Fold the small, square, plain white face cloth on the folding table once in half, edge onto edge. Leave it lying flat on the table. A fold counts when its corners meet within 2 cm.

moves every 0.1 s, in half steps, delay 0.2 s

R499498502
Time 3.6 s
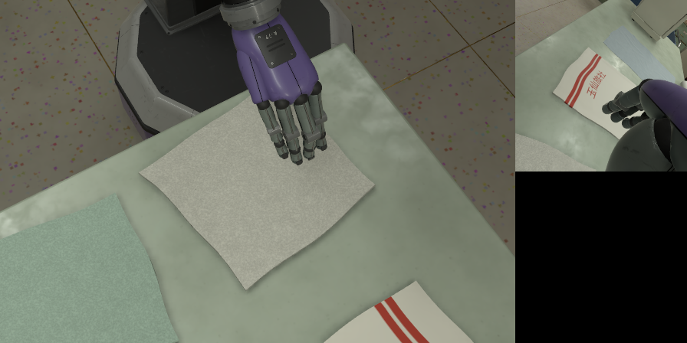C562 R504706379500600500550500413093t515490622i521603619m504605623r487605619l472601598e486667424

hold
Ri501500500r500493502l500498501
Ri502500500m501500500r500464501l501481507
Rm502500500r501442485l504457503
Rm502500500r503441464l509440481
Ri501500500r504464462l509453467
Rr503485473
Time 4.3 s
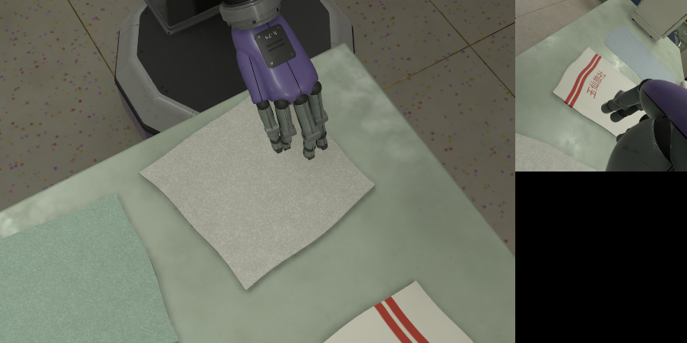C562 R504706379500600500550500413093t515490622i523603619m505605623r487556614l474569605e486667424

Rl502495489
Rr500499494l502499495
R492494487500510500500t500504500i500497501m500496500l501499497
R482488466500524500500t500507500i500494502m500493500
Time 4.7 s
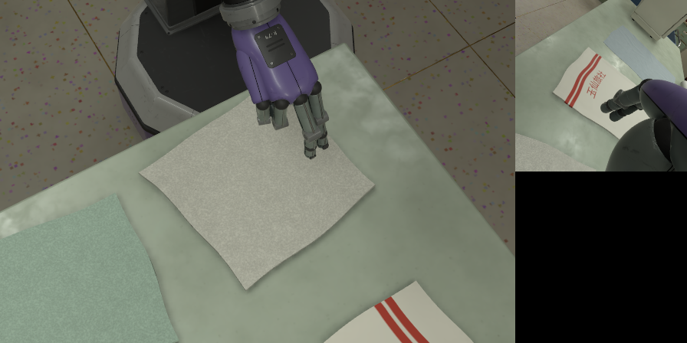C562 R504706379500600500550500413093t515490622i524603619m506605623r491532580l481533574e486667424

R474484449500536500500t500510500i500491503m500490500l501500499
R472484445498540499500t500511500i500492502m500489500
R470484444497540501500t500511500i500491502m500489500
R470482444499542502500t500511500i500491501m500489500
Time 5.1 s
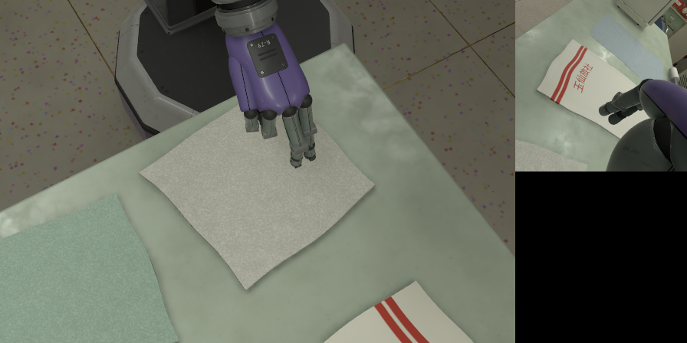C562 R501705373500600501537501407086t515497622i524597621m506598623r491532578l481532571e486665420

R470482444499542502500t500510500i500490501m500490500
R471482442499542502500t500507500i500490500m500489500
R471486442499534502500t500505500i500496500m500495500
R471488442497522501500t500505500i500497500m500496500
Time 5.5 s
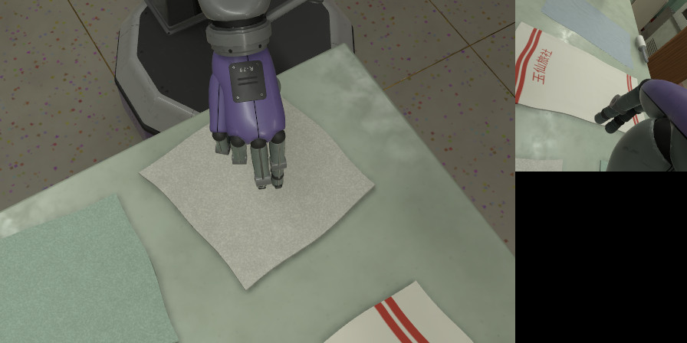C562 R495702362500600500510500401059t515511622i524585623m506584623r491532578l481532571e487662412

R476492457498512499500t500503500i499500500m500499500
R487494479t500504499i499494500m500493499r500499498l501500499
Rt500497500i500499500m500499500r500499500l501500500
Rt500499500i501498500
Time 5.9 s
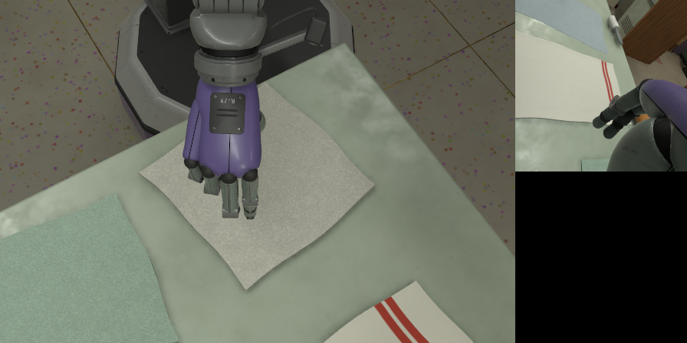C562 R490700350500600500493500400047t515517622i524580623m506577623r491532578l481532571e487660402

Rt500505499i500496499m500498499l501500500
R499498502t501519496i499489499m500491498r500499496l501500497
Rt499500500i500499500m500501500r500501500l501500500
R498498503t500494501i501504500m500505501r500501501
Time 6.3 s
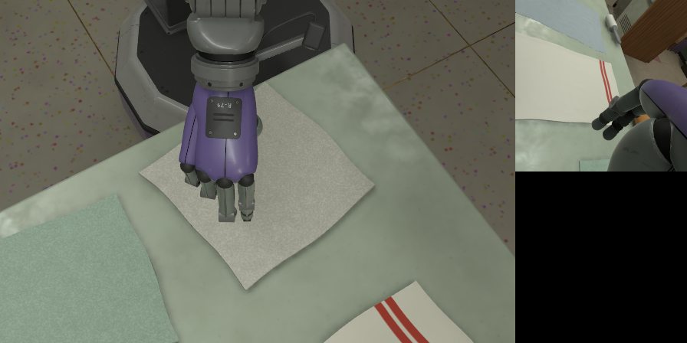C562 R489700350500600500492500400039t515520621i523575623m506574622r491531578l481532570e487660401

R498496503
Ri500503500
Rt500499500
hold
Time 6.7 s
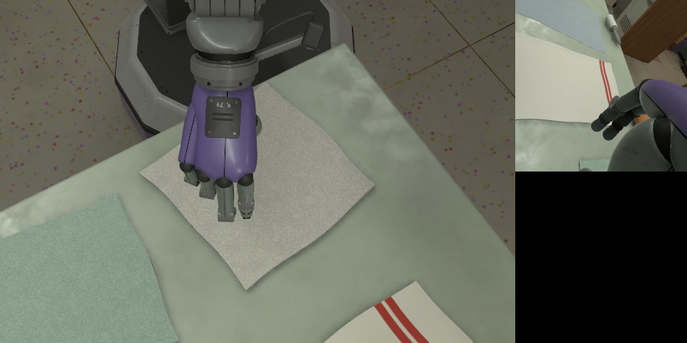C562 R489699350500600500492500400042t515519622i524576623m506576623r491532578l482532570e487659401

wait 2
R499504502e500506500
R499514502e500516500
R499526502e501530498
R501536503e502538501
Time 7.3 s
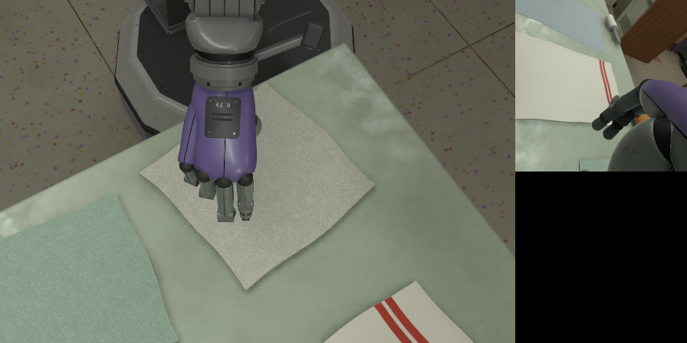C562 R489701350500600500492500400043t515519622i524577623m506577623r491532578l482532570e486661401

R501546503e502548501
R499556502e502556501
R499560502e500562500
R499556502e500558500
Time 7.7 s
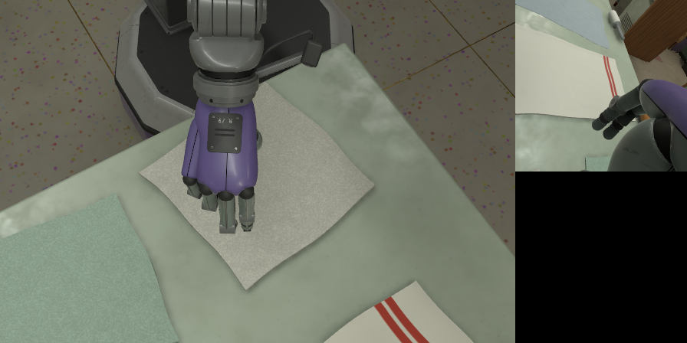C562 R489710350500600500492500400043t515519622i524577623m506577623r491532578l482532570e487670401

R499550502e500552500
R499546502e500548500
R499548502e500550500
R499548502e502550501
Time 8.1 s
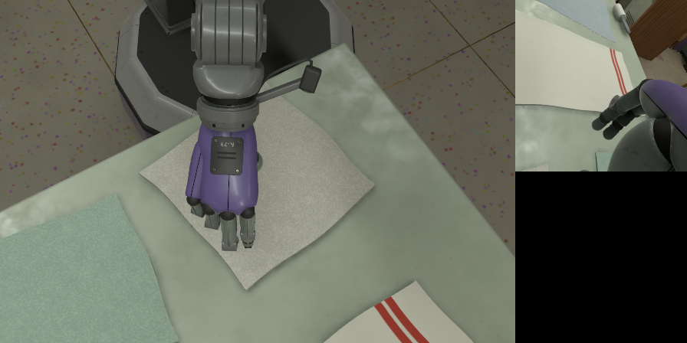C562 R489721350500600500492500400043t515519622i524577623m506577623r491532578l482532570e486681401

R499548502e502550501
R499546502e502548501
R501546503e502548501
R502548501e502550501
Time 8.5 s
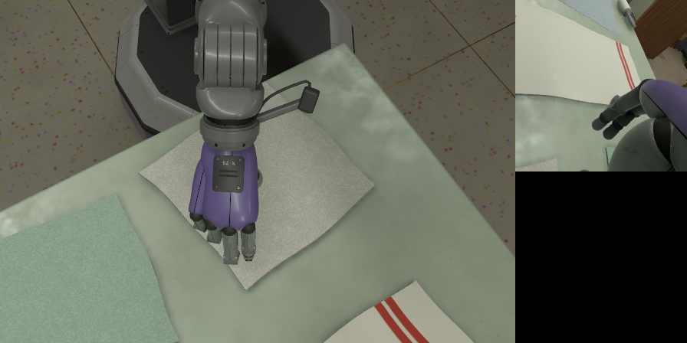C562 R489731350500600500492500400043t515519622i524577623m506577623r491532578l482532570e486691401

R500548500e501550498
R499546502e500548500
R499546502e500548500
R499544502e500546500
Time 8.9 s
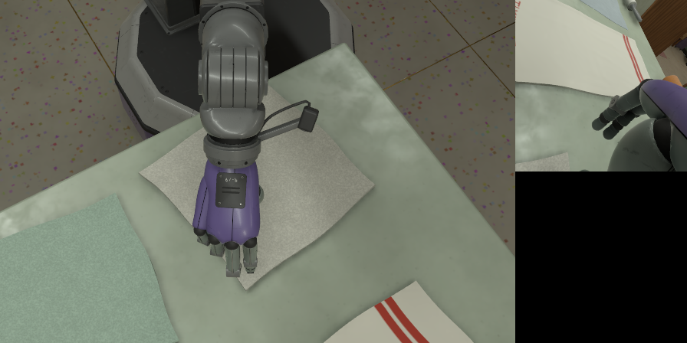C562 R489740350500600500492500400043t515519622i524577623m506577623r491532578l482532570e487698401

R499540502e500542500
R499536502e500540500
R499528502e502530501
R499516502
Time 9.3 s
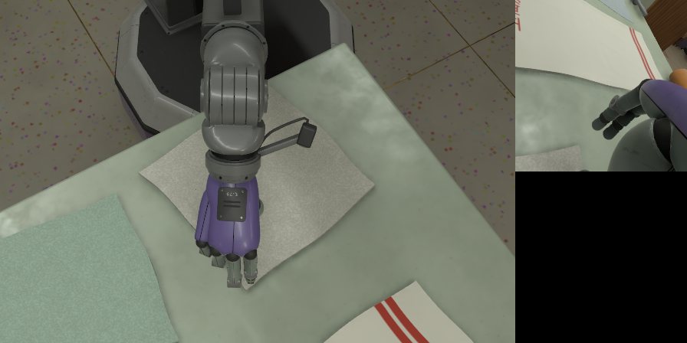C562 R489749350500600500492500400043t515519622i524577623m506577623r491532578l482532570e486709401

hold
hold
hold
hold
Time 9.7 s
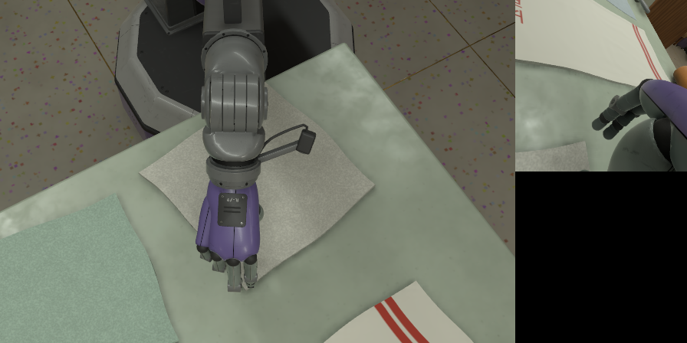C562 R489752350500600500492500400043t515519622i524577623m506577623r491532578l482532570e486712401

R501522503
R499542504
R498550503
R499538502
R499520502
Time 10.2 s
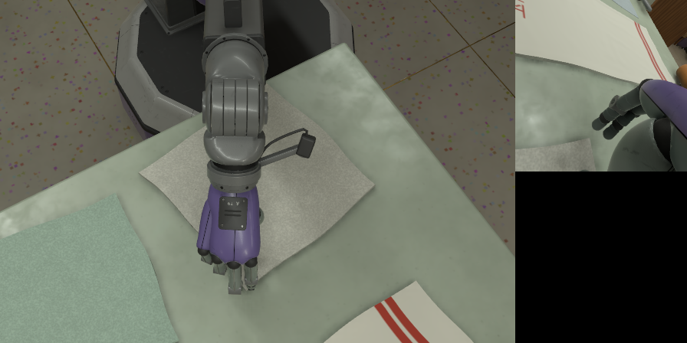C562 R489757350500600500492500400043t515519622i524577623m506577623r491532578l482532570e486718402

hold
Rt500499501
hold
hold
R500504500t500502500i500497500m500497500
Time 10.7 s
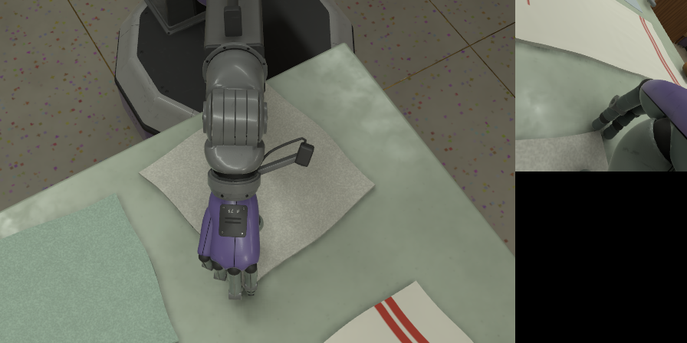C562 R489760351501600500492500400043t515519622i524577623m506577623r491532578l482532570e486719402

R499502502t500506500i500493500m500493500
R501502503t500509500i500490500m500490500
Rt500511500i500489500m500489500
R501504503t500510500i500490499m500490500
Rt500510500i500496500m500495500
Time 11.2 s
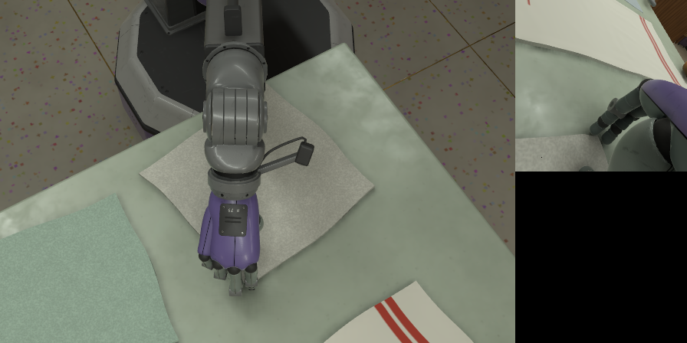C562 R489760351500600500492500400026t515525622i524567623m506566623r491532578l482532570e486719402

R499504502t500503500i500497500m500497500
R499504502t500504500i500498500
Rt500501500i500501500
R499504502t502515495i499494499m500492497r500499497l501500499
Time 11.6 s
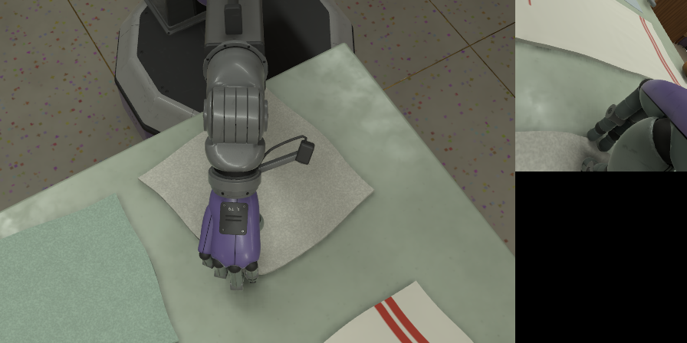C562 R489760351500600500492500400014t515531622i524561623m506560623r491532578l482532570e486719403

R501504503t504528487i498486496m499485493r500499496l501499497
Rt504530485i497484495m499484492r500499496l502499496
R501500503t503521490i498489496m499488494r500499496l502499496
Rt502516494i499492498m500491497r500499496l502500496
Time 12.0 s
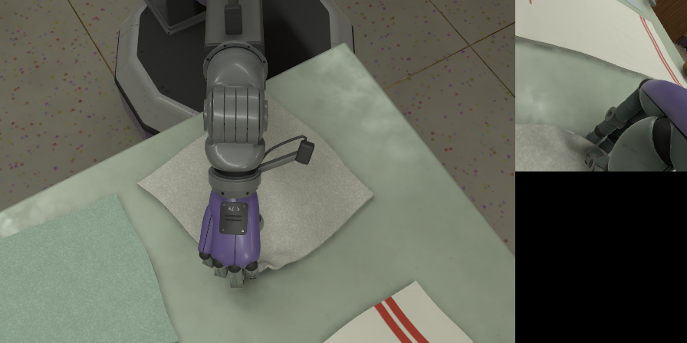C562 R489760352500600500492500400001t515540619i523556622m506556621r491531575l482531567e486720403

R499500504t502511497i500495499m500493498r500499496l501500496
R500498507t501507498i500496499m501494498r500499496l501499496
R506486513t500505499m500494498r500499496l501500496
R513472523500506500500t500503499i500497499m500495498r500499496
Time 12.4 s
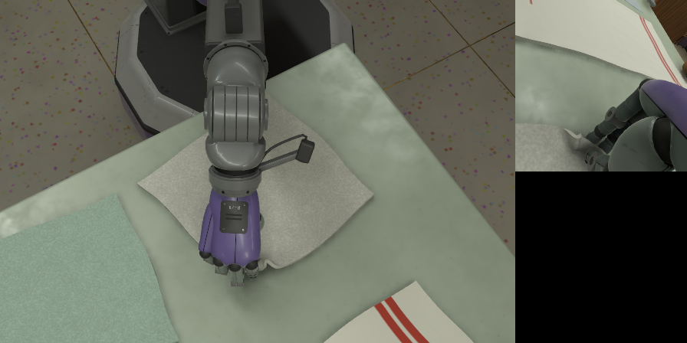C562 R489760352500600500492500400002t516540620i524557622m506557623r492530571l483530562e487719404

R520462538500518500500t500502500i500498500m500496499r500500496l500501499
R530458549499530502500t500501500i500499500r500501498l500501502
R535462555500536500500m500497499r500501501l500501504
R539464557500538500500r500501503l500500506
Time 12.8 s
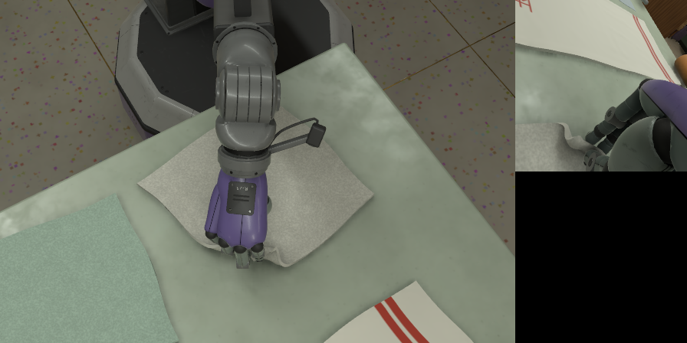C562 R493754359500600500482500402003t516538621i524557622m507556623r492529568l483531559e492715410

R540464556502538501500t500501500r500500503l500500506
R543458551502540501500r500500503
R542450542500540500500l500501504
R540448537500538500500r500500502
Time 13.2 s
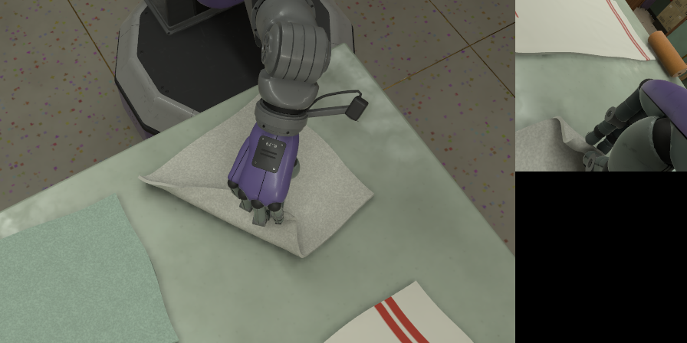C562 R501747369500600499457500410004t515537622i524556622m507556623r492530573l483531565e505709418

R546454536502538501500t500501500l500501503
R554466534502538501500m499498500
R562486534502534501500r499501501
R565504532500528500500
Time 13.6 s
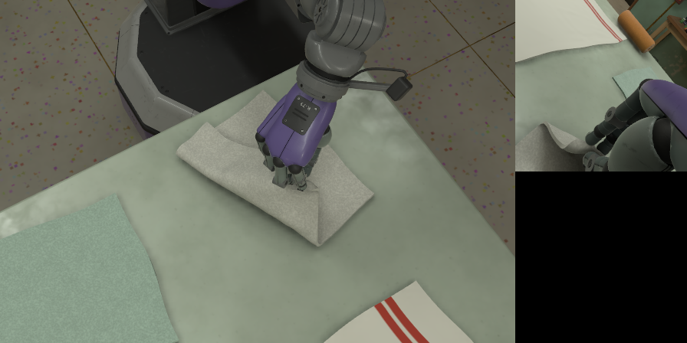C562 R510739376500600499435499424004t515537622i524556622m507555623r492530576l482532568e519701421

R562518527501518498500
R552522520t500502499l500500501
R530516513
hold
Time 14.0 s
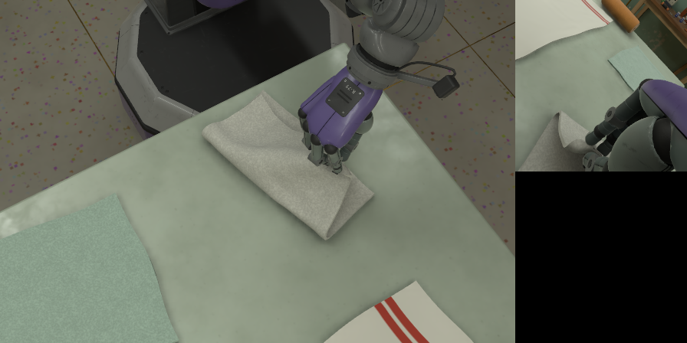C562 R522741382500600499425500434004t515537622i524556622m506555623r491531577l482532568e532703424

hold
hold
Rt500502500
R498504499
R500522493
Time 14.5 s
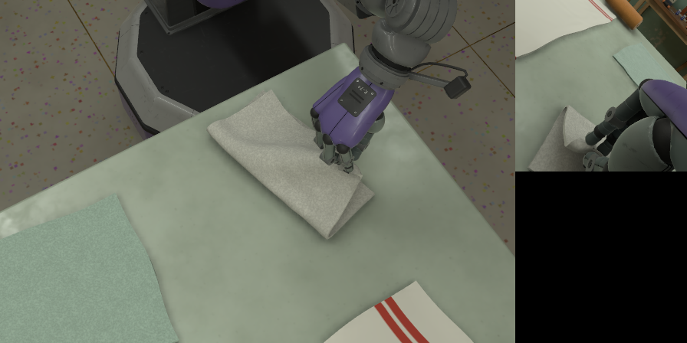C562 R524742382500600500425500434004t515537622i524556622m506555623r491531577l482532569e533704424

R501540488
R499550487m500498499
R498550489
R499548490
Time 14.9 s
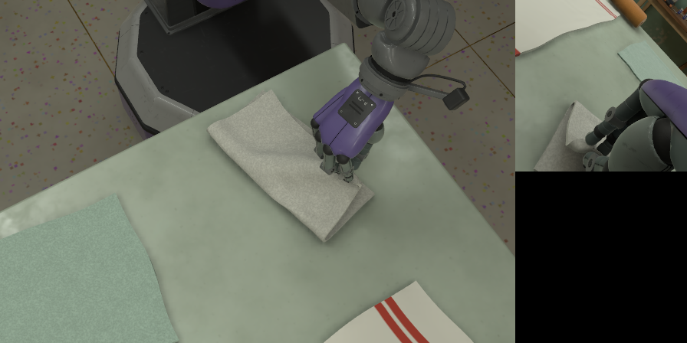C562 R524749380500600500425500434003t515537622i524556622m506555623r491531577l482532569e534710423

R500538493
R499520497
hold
R499498502
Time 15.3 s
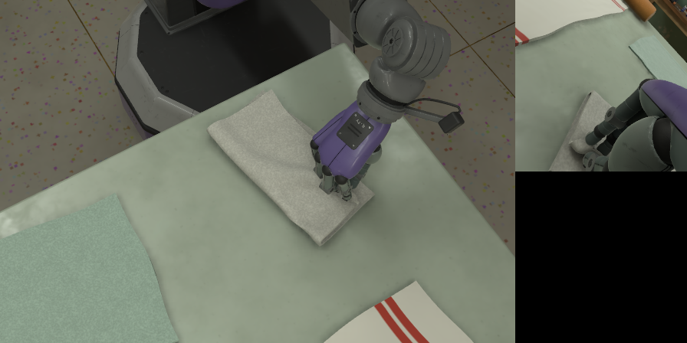C562 R524757379500600500425500434003t515537622i524556622m506555623r491531577l482532569e534717421

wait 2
Rt500498500i500504501m501503500l501501501
R499496502t500486501i501515502m501516501r500500501
Rt500476500i500525501m500526500l500501502
R497494501t500475500i499519501m499520500
R497494501t500485499i499514499m499515499
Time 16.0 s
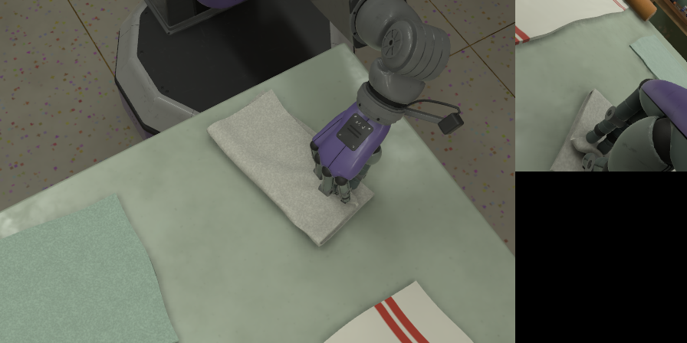C562 R524757379500600500425500434021t515529623i524566623m507565624r491531578l482532569e534716422

R499494502
R499488502
R499478502
R497464501
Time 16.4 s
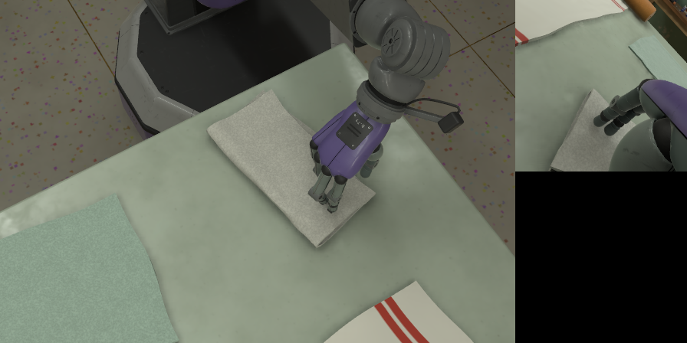C562 R524756379500600500425500434059t515510622i524584623m506584623r491531578l482532570e534715422

R499454502
R499442502
R498430503
R494424506
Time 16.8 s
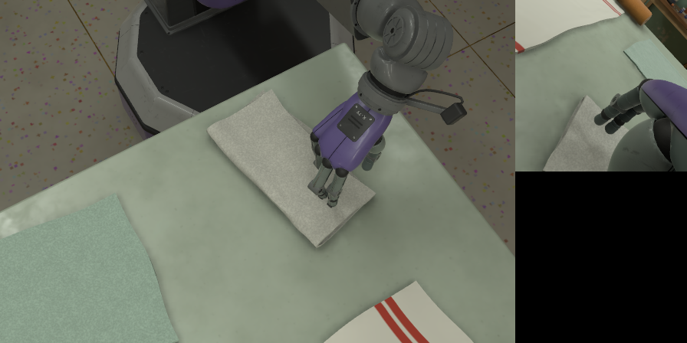C562 R524749379500600500425500434060t515510622i524585623m506585623r491531578l482532570e534708421

R489422509
R487428513
R488436514
R491458511
